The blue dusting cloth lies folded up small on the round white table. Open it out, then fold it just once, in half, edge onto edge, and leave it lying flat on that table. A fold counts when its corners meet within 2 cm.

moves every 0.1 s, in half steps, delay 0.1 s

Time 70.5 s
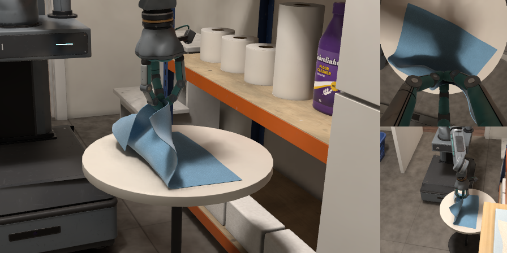C519 R490577514505600503535501406001t500493646i506502645m491507647e440477563

R554534529495500506500
R530520517497500503500
hold
R505502504
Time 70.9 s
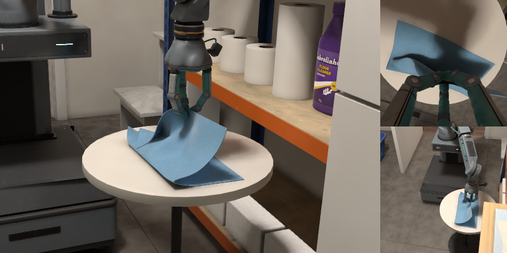C519 R501583519500600500535500406001t500493646i506502645m491507647e448486566

hold
hold
hold
hold
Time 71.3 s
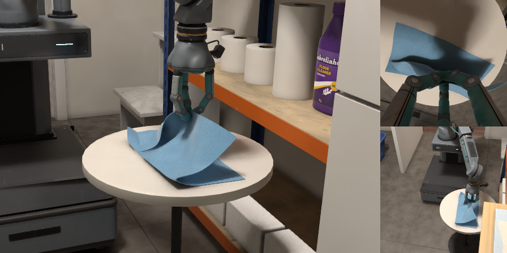C519 R501584519500600500535500406001t500493646i506502645m491507647e448487566

hold
hold
hold
hold
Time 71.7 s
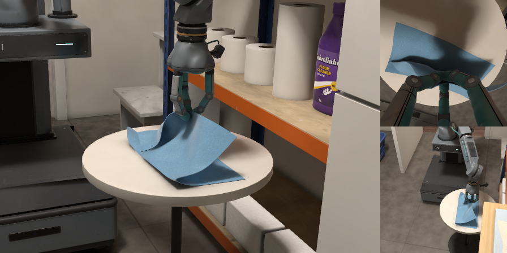C519 R501584519500600500535500406001t500493646i506502645m491507647e448487566

hold
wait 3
R504506501497492503500
R509516502496484505500
R517530504492472509500
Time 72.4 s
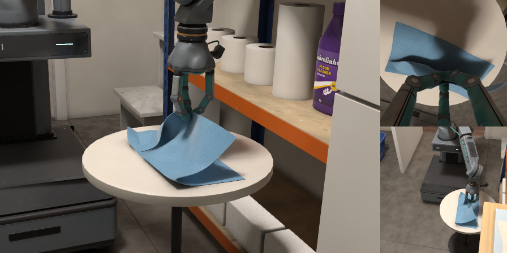C519 R502585519499600500536500407001t500493646i506502645m491507647e448488566

R525540505489462514500
R529552506488454518500
R528554507488456518500
R522550508487484513500
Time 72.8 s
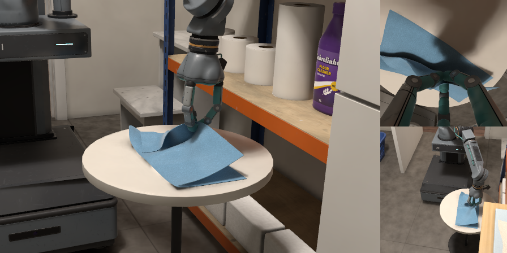C519 R506591520492599494555499416001t500493646i506502645m491506647e453496568

R513542506486518504500
R506536505486546499500
R501532506487560494500
R498528506489558494500
